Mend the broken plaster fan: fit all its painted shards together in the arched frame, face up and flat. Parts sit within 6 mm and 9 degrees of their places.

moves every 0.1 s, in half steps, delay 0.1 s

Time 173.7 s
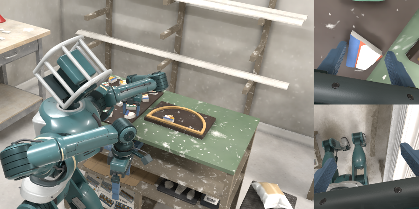C531 R487718473500600500478500403110e421668437 L487789699500600500598500479067e519702638

hold
L500500500
hold
hold
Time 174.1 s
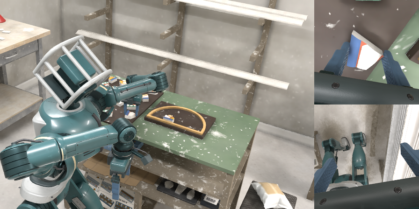C531 R487718473500600500478500403110e421668437 L487789698500600500598500479056e519702638

hold
L500478500
L502456500500496500500
L518442501500482500500
L541440499500462500500
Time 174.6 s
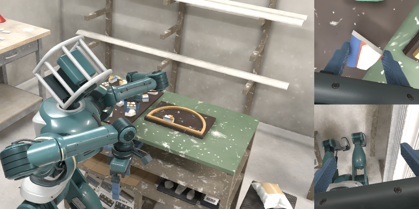C531 R487718473500600500478500403110e421668437 L488783699500600500598500482056e519701636

L571458500500438500500
L595480502500418500500
L607496501500406500500
L608500500500402498500
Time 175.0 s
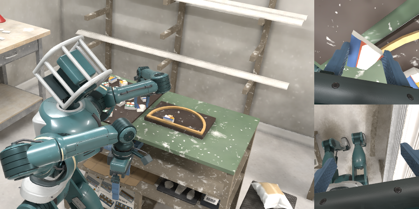C531 R487718473500600500478500403110e421668437 L504775699500600501595500530056e521700629

L604502499500406498500
L594504497500414498500
L571510498500434500500
L545514497500456500500
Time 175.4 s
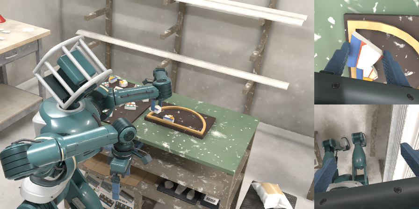C531 R487718473500600500478500403110e421668437 L525776699500600501557500582056e523706625

L520510499500478498500
hold
hold
hold
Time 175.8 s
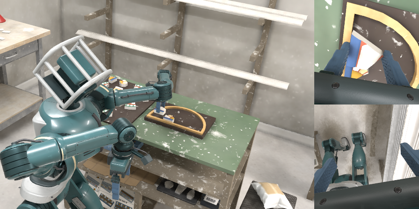C531 R487718473500600500478500403110e421668437 L529777699500600501545499589056e524708625

hold
L500512500
L500526498
L500534500
L500532500
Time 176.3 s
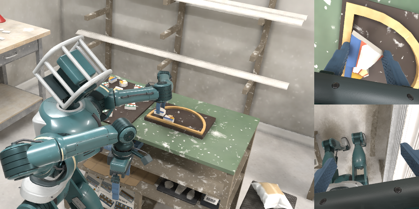C531 R487718473500600500478500403110e421668437 L529780698500600501545499589056e524709625

L503524496
L503514492
hold
L501502496
